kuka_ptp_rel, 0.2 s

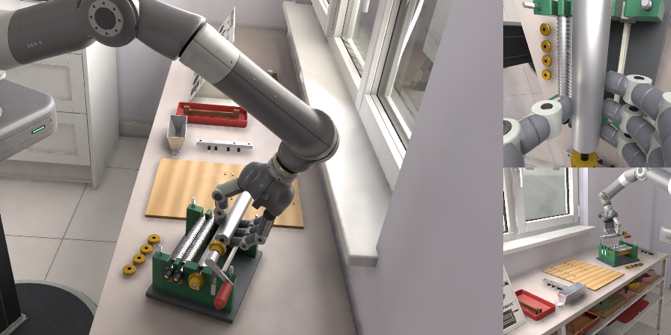R joints -15 59 -1 61 -31 106 -30, 621 155 182, -47 -7 -88, 87 14 -47, 26, tips 0 -25 175, 30 23 178, 0 24 178, -30 24 178. Torso joints 781. Base. Camera 961 -597 858, -32 78 -54, 89 44 10

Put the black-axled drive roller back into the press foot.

PTP_REL {A1 0.45, A2 5.06, A3 -0.76, A4 -6.90, A5 -4.33, A6 9.18, A7 -5.56}
GRIP(10.5)
